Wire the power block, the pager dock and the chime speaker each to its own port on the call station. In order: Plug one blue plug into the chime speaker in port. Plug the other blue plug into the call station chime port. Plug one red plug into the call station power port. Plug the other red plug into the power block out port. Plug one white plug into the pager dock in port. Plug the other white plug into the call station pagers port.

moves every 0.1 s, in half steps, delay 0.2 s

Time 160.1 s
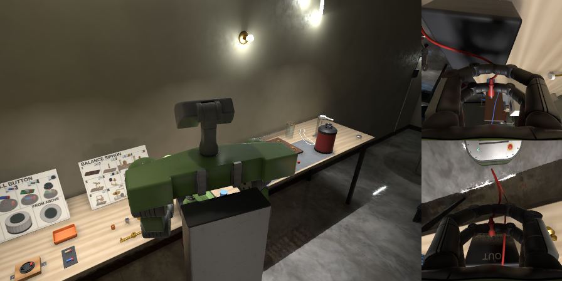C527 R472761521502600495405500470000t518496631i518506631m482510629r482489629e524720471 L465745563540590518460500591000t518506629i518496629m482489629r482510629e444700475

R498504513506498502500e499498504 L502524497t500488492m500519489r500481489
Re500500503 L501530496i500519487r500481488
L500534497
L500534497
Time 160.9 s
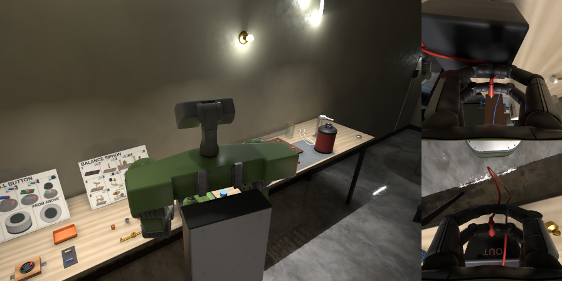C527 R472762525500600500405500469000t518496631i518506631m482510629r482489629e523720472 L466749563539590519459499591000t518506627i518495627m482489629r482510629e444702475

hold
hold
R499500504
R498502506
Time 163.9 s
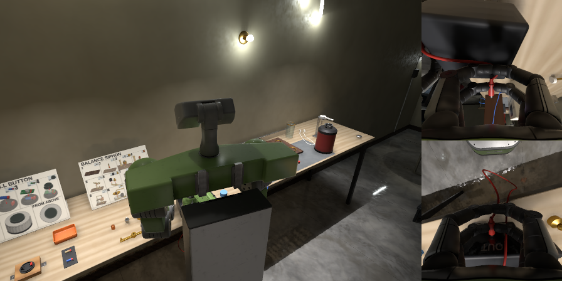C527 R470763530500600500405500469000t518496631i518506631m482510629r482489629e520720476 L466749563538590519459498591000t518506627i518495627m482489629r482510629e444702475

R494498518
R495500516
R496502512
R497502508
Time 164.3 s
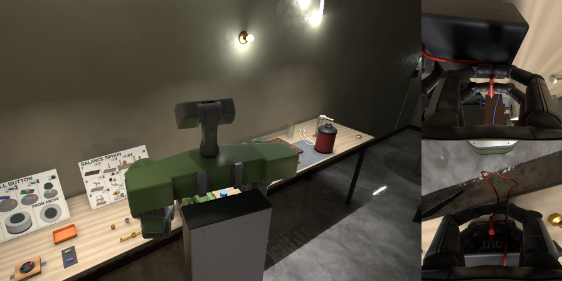C527 R469763532500600500405500469000t518496631i518506631m482510629r482489629e520719477 L466749563539590519459498591000t518506627i518495627m482489629r482510629e444702475

R499500504
R500500503
R500500500
hold
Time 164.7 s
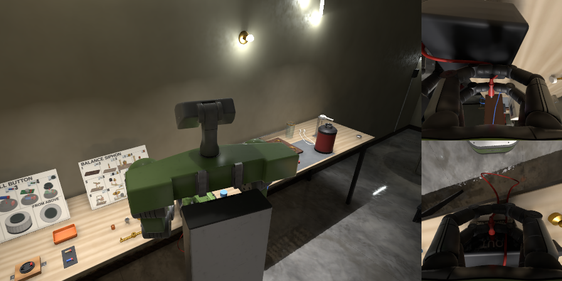C527 R469763531500600500405500469000t518496631i518506631m482510629r482489629e520719477 L466749563539590519459498591000t518506627i518495627m482489629r482510629e444702475

R500500500
hold
hold
Rt501511491i500480485m500484490r500516490
Rt501500497i500493493m500494496r500506496
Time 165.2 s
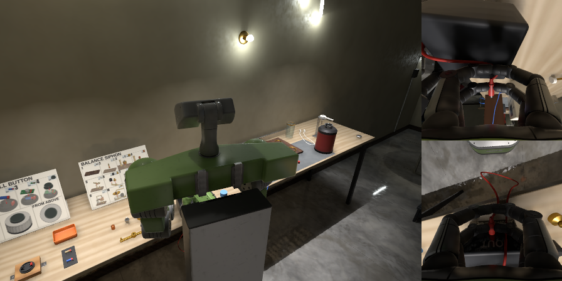C527 R469763531500600500405500469000t518496631i518506631m482510629r482489629e520719477 L466749563539590519459498591000t518506627i518495627m482489629r482510629e444702475

Rt500488499i500509498m500506500r500495500
R500502500t500485502i500516500m500511502r500490502
Rt500487503m500512502r500490502
Rt500493500i500509501m500508501
Rt500498499m500502500r500498500
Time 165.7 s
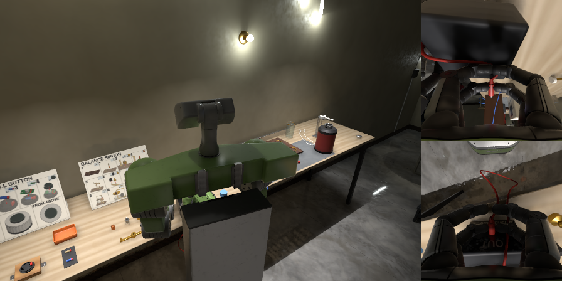C527 R470763531500600500405500469016t518483631i518515630m482517630r482483630e520719477 L466749563538590519459498591000t518506627i518495627m482489629r482510629e444702475

hold
hold
hold
R499498502 L499528494
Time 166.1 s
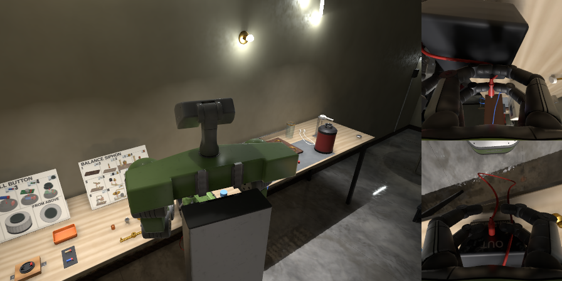C527 R470763531500600500405500469026t518479631i518521631m482521631r482479630e520719476 L466749563539590519459498591000t518506627i518495627m482489629r482510629e444702475

R500490500 L499518494
R501476496 L499504494
R504458491 L499486494
R513440492 L499476494
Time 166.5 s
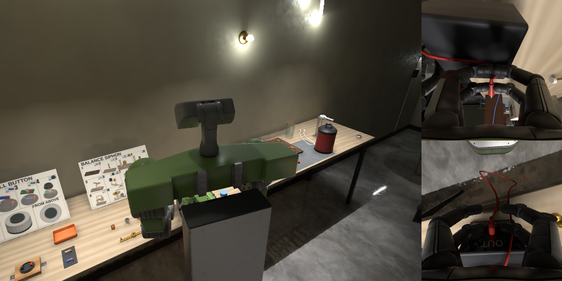C527 R470762531500600500405500469026t518479631i518521631m482521630r482479630e520719476 L465749563539590519459499591000t518506628i518495628m482489629r482510629e444702475

R524426498504500501500 L501474496i500519487m500519488
R541420516508500503500 L501482496i500519486
R559420537510500503500
R572422554513498502500
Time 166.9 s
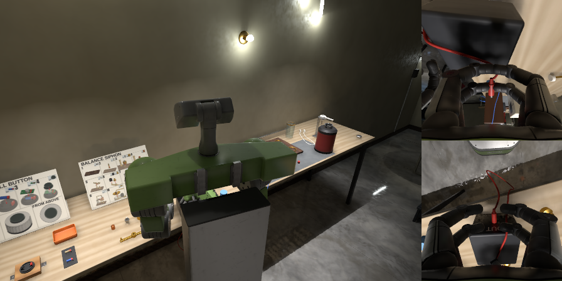C527 R473748531499600502405499469026t518479631i518521631m482521630r482479630e522713476 L465745562540590518459500591000t518506629i518497629m482489629r482510629e444701475

R576422562515498504500
R576420562516500505500
R580418560518500503500 L500498497500496500500
R582420557518500503500 L498490483499484502500
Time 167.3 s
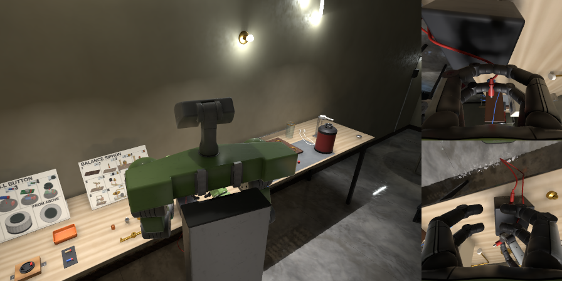C527 R486734541495599510405499468026t518479631i518521631m482521630r482479630e525707477 L465745562540590518459500591000t518506629i518497629m482489629r482510629e444701475

R581422559518498503500 L495480464498466503500
R577428558518498503500 L491470446496444505500
R570440553516500505500 L487464428495424506500
R557468541516500505500 L487460418492412507500
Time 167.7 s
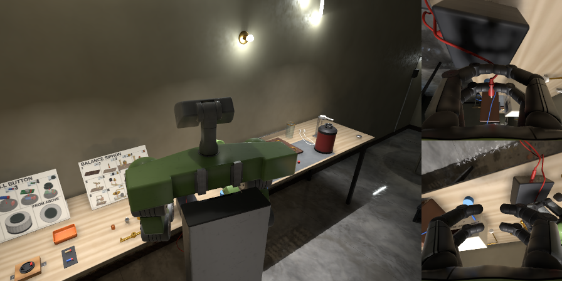C527 R503717555491597522405499467026t518479631i518521631m482521630r482479630e530700481 L465743559536591522448500585000t518506629i518497629m482489629r482510629e445703470

R536504525515500504500 L488458416491408506500
R519522512509500502500 L488456420490408503500
R506520502506500499500 L484458425489412502500
L486466439490426500500
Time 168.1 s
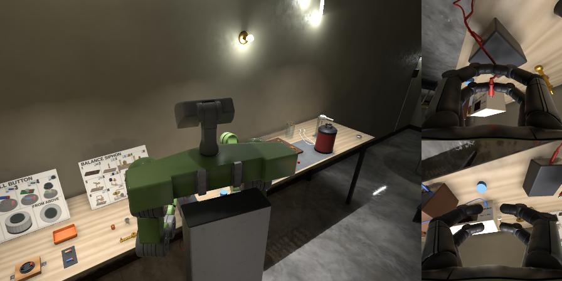C527 R515710564488594533406499467026t518479631i518521631m482521630r482479630e533701486 L462735543515593534409499541000t518506629i518497629m482489629r482510629e448706451

L491476456492448501500
R498500499 L495488474494470501500
L498496489497486500500
hold
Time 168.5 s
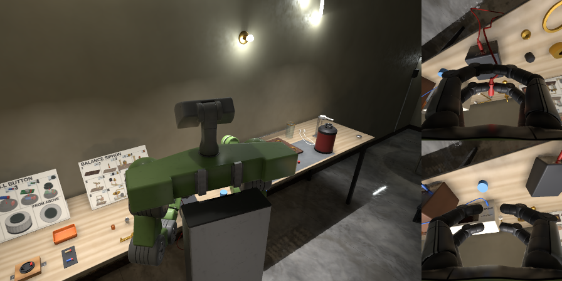C527 R515712564488593535406500467026t518479631i518521631m482521630r482479630e534705485 L459727531496595532401500489000t518506629i518497629m482489629r482510629e449702442

Re505462466
hold
hold
R501498496
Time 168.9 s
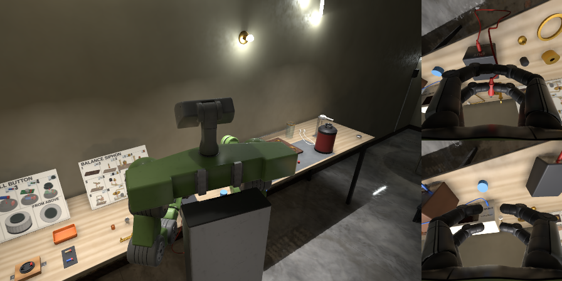C527 R515713565488593535406500467026t518479631i518521631m482521630r482479630e534705485 L458727530494595531402500483000t518506629i518497629m482489629r482510629e450701442

R500498493
R500496493 L498500496
Re507460465
hold
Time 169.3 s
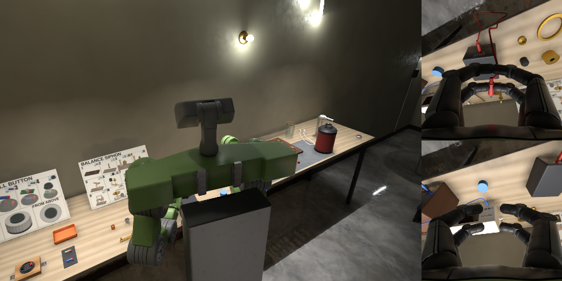C527 R515713564488593535406500467026t518479631i518521631m482521630r482479630e534705485 L458727529494595530401500483000t518506629i518497629m482490629r482510629e450701442

hold
hold
hold
hold
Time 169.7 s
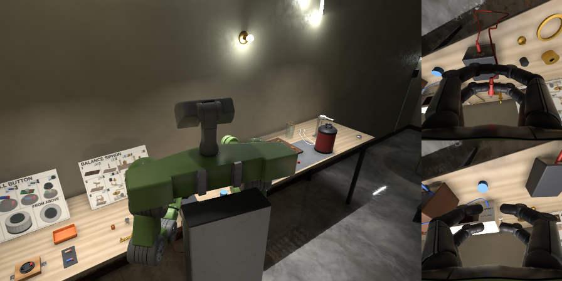C527 R515712564488593535406500467026t518479631i518521631m482521630r482479630e534705485 L458727529494595530401500483000t518506629i518497629m482490629r482510629e449701442

hold
hold
B500499500
B500497501
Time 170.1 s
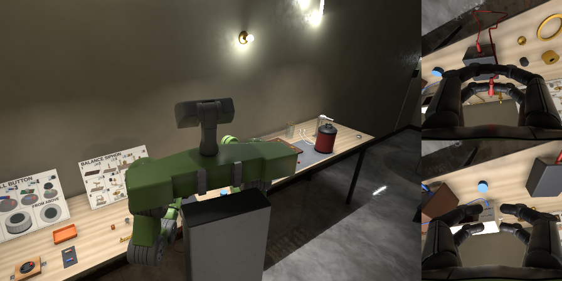C527 R515712564488593535406500467026t518479631i518521631m482521630r482479630e534705485 L458727529494595530401500483000t518506629i518497629m482490629r482510629e449701442

B500495501
B501494501
B501493502
B501491502
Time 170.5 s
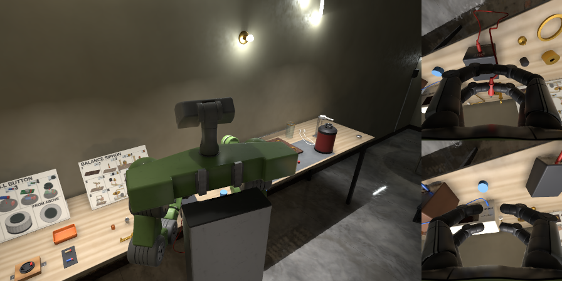C527 R516712564488593535406500467026t518479631i518521631m482521630r482479630e535705485 L459727529494595530402500483000t518506629i518497629m482490629r482510629e450701442

B501490502
B501490503
B501490503
B501490503
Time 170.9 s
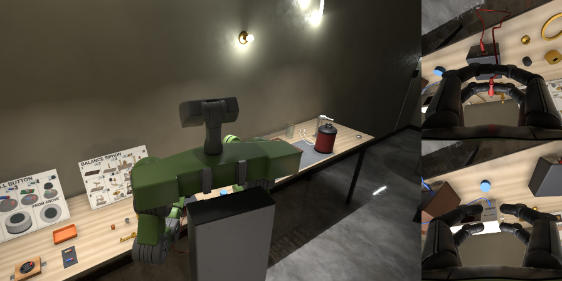C527 R519712566488593535406500466026t518479631i518521631m482521630r482479630e537705487 L461727531494595530402500482000t518506629i518497629m482490629r482510629e454701444

B501490502
L500498497 B501490502
B501491502
B501492502
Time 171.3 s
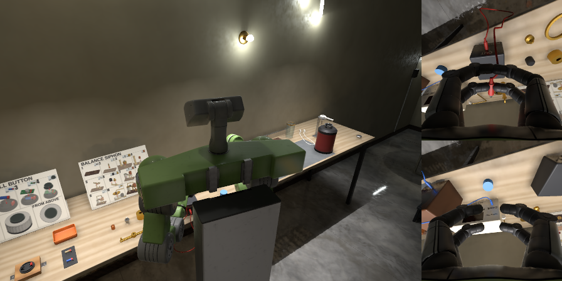C527 R521712568487593535406500465026t518479631i518521631m482521630r482479630e541705489 L465727532494595530402500481000t518506629i518497629m482490629r482510629e457701445

B501493502
B501494502
B500495501
hold
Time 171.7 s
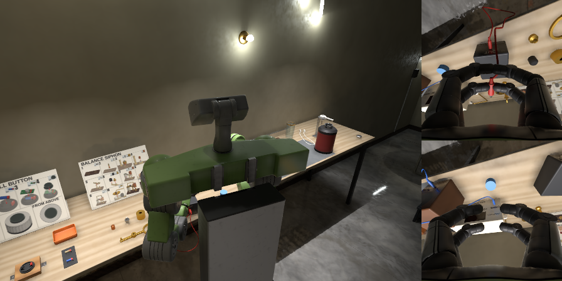C527 R524712570487593535406500465026t518479631i518521631m482521630r482479630e544705491 L467727534494595530402499481000t518506629i518497629m482490629r482510629e460701446

hold
B501499501
B501498501
B500496501
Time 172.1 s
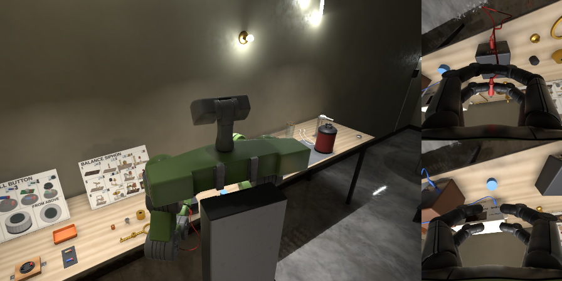C527 R525712570487593534406500465026t518479631i518521631m482521630r482479630e545705492 L468727534493595530402499481000t518506629i518497629m482490629r482510629e461701447

B500495501
B501493502
B501492502
B501491502
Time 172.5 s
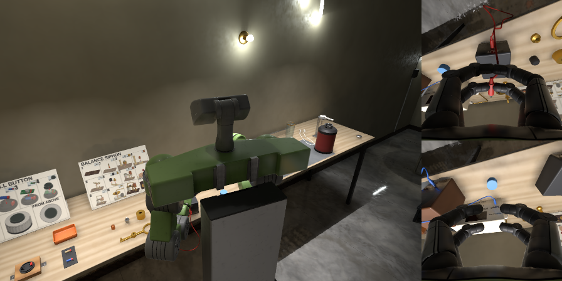C527 R525712571487593534407500464026t518479631i518521631m482521630r482479630e546705492 L469727535494595530402500480000t518506629i518497629m482490629r482510629e463701447

B501490502
B501490502
B501490503
B501490503
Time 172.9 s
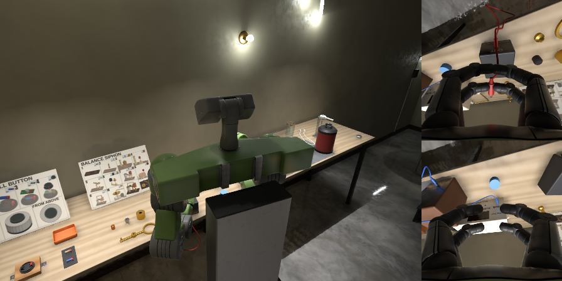C527 R528712573487593534407500464026t518479631i518521631m482521630r482479630e549705494 L472727536493595530402500480000t518506629i518497629m482490629r482510629e466701449

B501490503
B501490502
B501491502
B501492502
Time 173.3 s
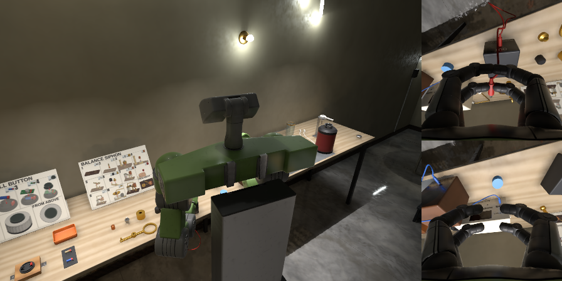C527 R531712575486593534407500463026t518479631i518521631m482521630r482479630e553705497 L475727538493595530402500479000t518506629i518497629m482490629r482510629e470701451

B501494502
B501495501
B500496501
hold
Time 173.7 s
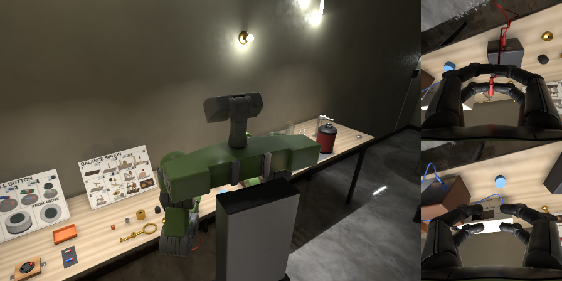C527 R533712577486593534407500462026t518479631i518521631m482521630r482479630e555705499 L477727539493595530402499478000t518506629i518497629m482490629r482510629e473701452

hold
B500499500
B501497500
B501495501
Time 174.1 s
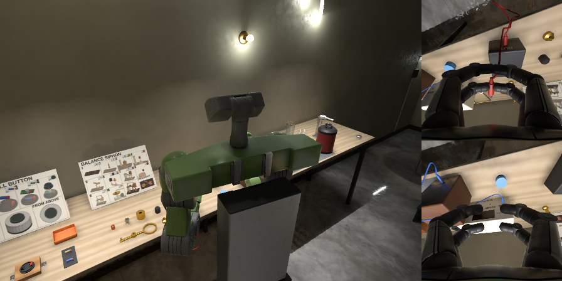C527 R534712577486593534407500462026t518479631i518521631m482521630r482479630e556705499 L478727539493595530402499478000t518506629i518497629m482490629r482510629e474701452

B501494502
B500493502
B501491502
R501498496 B501490502
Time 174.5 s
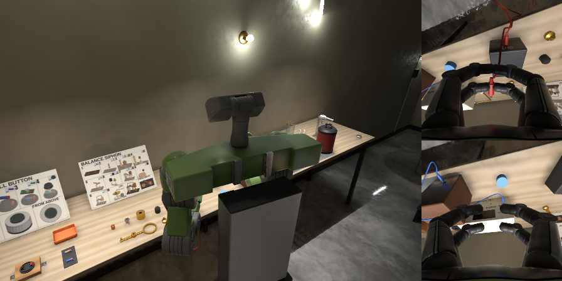C527 R534712578486593534408500462026t518479631i518521631m482521630r482479630e557705500 L479727541493595530403500478000t518506629i518497629m482490629r482510629e476701453

B501490502
B501490502
B501490503
B501490503
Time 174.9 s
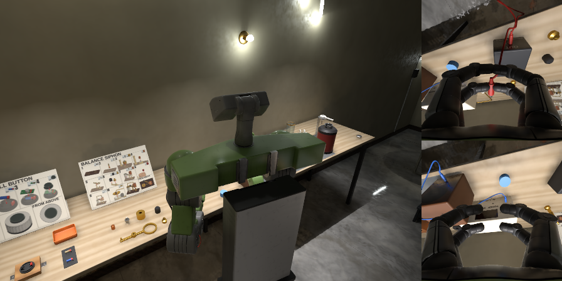C527 R537712580486593534408500461026t518479631i518521631m482521630r482479630e560705502 L482727542493595530403500477000t518506629i518497629m482490629r482510629e478701454

B501490503
B501491502
B501492502
B501493502
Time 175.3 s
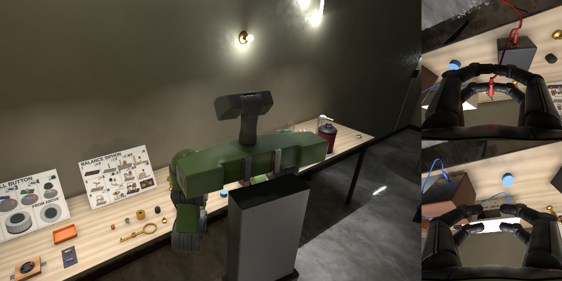C527 R540712582486593534408500461026t518479631i518521631m482521630r482479630e564705505 L485727544492595530403500476000t518506629i518497629m482490629r482510629e483701456

B501494501
B500495501
hold
hold
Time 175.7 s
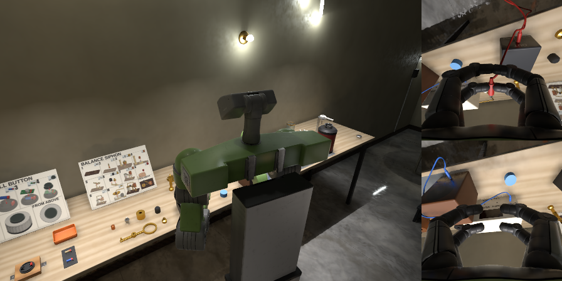C527 R542712584485593534408500460026t518479631i518521631m482521630r482479630e566705506 L487727545492595530403499476000t518506629i518497629m482490629r482510629e484701457

B500499500
B501498500
B501496501
B501495502
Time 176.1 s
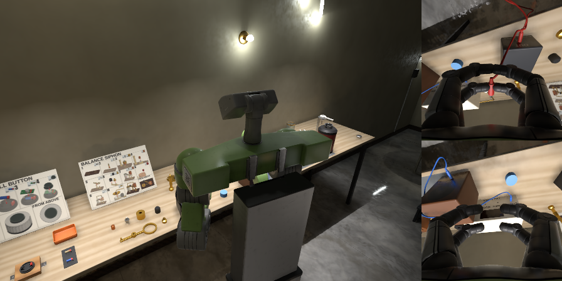C527 R542712584485593534408500460026t518479631i518521631m482521630r482479630e566705506 L488727545492595530403500476000t518506629i518497629m482490629r482510629e485701457

B500493502
B501492502
B501491502
B501490502
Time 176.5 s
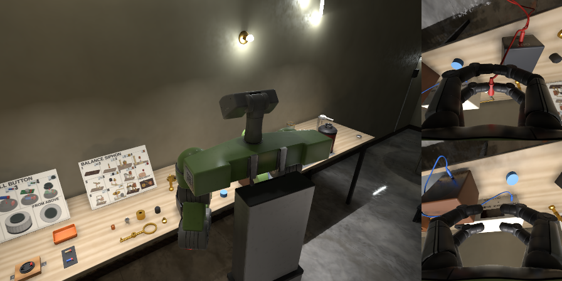C527 R544713585485593534408500460026t518479631i518521631m482521630r482479630e568705508 L489727546492595530403500475000t518506629i518497629m482490629r482510629e488701459

B501490502
B501490503
B501490503
B501490502
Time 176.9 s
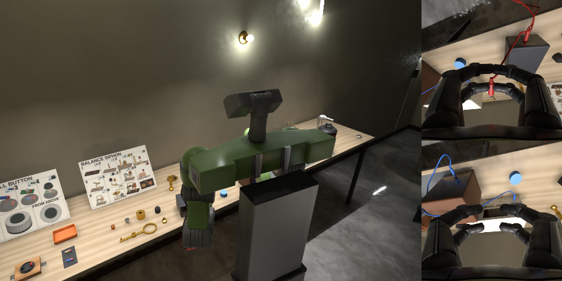C527 R546712587485593534409500459026t518479631i518521631m482521630r482479630e571705510 L492727548492595530403500475000t518506629i518497629m482490629r482510629e490701460

B501490502
B501491502
B501492502
B501494502
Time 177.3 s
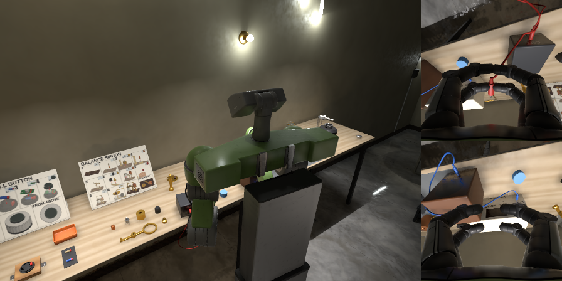C527 R549712589485593534409500459026t518479631i518521631m482521630r482479630e574705512 L495727549492595530403500474000t518506629i518497629m482490629r482510629e494701462

B500495501
B500496501
hold
hold
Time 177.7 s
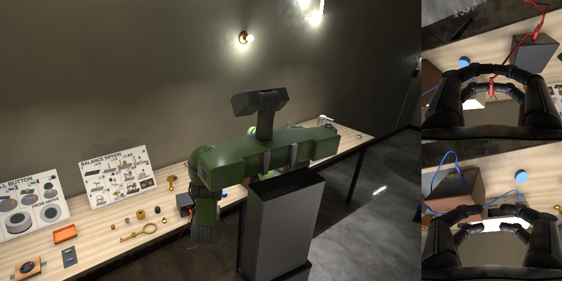C527 R551713591485593533409500458026t518479631i518521631m482521630r482479630e576705514 L497727551491595530404499474000t518506629i518497629m482490629r482510629e496701463

B500499500
B500497501
B501495501
B501494501
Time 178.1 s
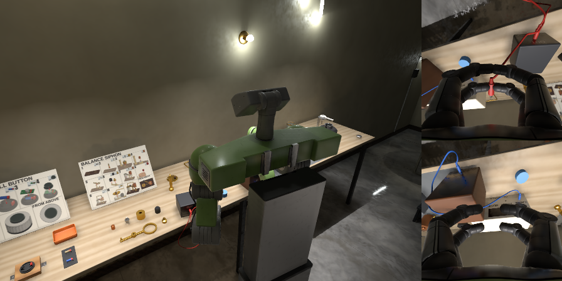C527 R551712591485593534409500458026t518479631i518521631m482521630r482479630e577705514 L497727551491595530404500474000t518506629i518497629m482490629r482510629e497701463

B501493502
B501491502
B501490502
B501490502
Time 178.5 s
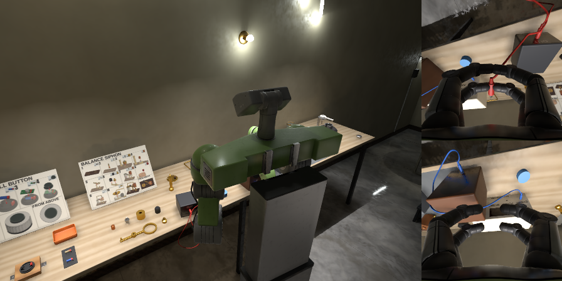C527 R552712592484593533409500458026t518479631i518521631m482521630r482479630e578705515 L499727552491595530404500473000t518506629i518497629m482490629r482510629e499701464

B501490503
B501490503
B501490503
B501490502
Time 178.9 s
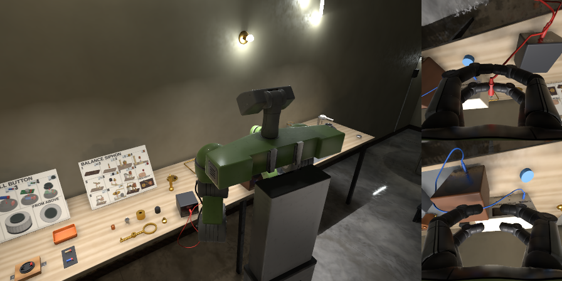C527 R555712594484593533410500457026t518479631i518521631m482521630r482479630e582705518 L502727554491595530404500472000t518506629i518497629m482490629r482510629e502701466

B501491502
B501492502
B501493502
B501494501
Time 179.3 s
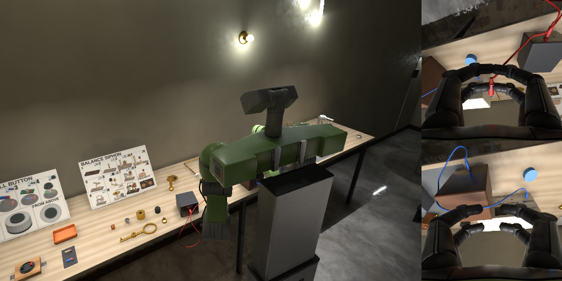C527 R558712597484593533410500456026t518479631i518521631m482521630r482479630e585705520 L505727556491595530404500472000t518506629i518497629m482490629r482510629e506701468

B500496501
B500497501
hold
hold
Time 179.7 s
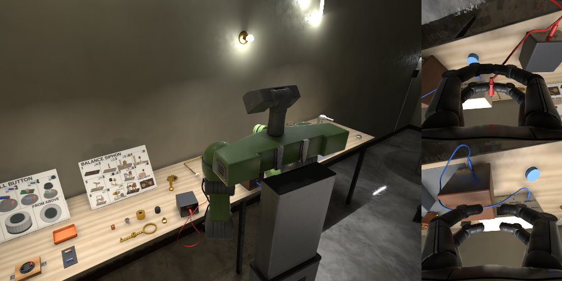C527 R559712598484593533410500456026t518479631i518521631m482521630r482479630e587705522 L506727557491595529404499471000t518506629i518497629m482490629r482510629e508701469

B500498500
B500496501
B501494502
B501493502
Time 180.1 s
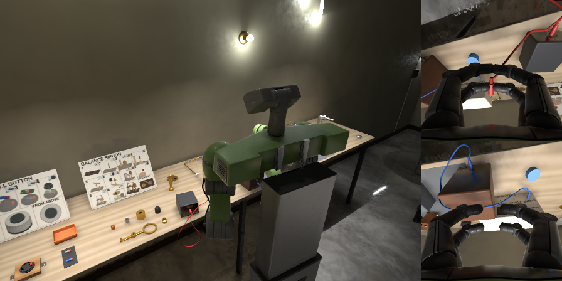C527 R559712598484593533410500456026t518479631i518521631m482521630r482479630e587705522 L507727557491595530404500471000t518506629i518497629m482490629r482510629e509701469

B501492502
B501491502
B501490502
B501490502
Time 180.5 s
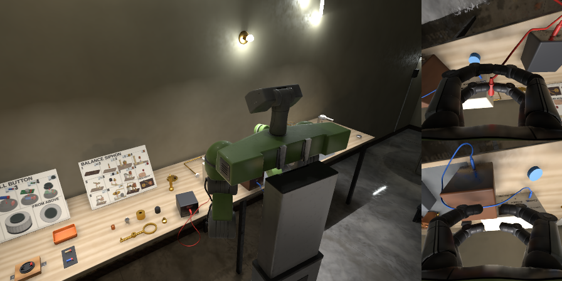C527 R561712600484593533411500455026t518479631i518521631m482521630r482479630e589705524 L509727558491595529404500471000t518506629i518497629m482490629r482510629e511701470

B501490503
B501490503
B501490503
B501490502
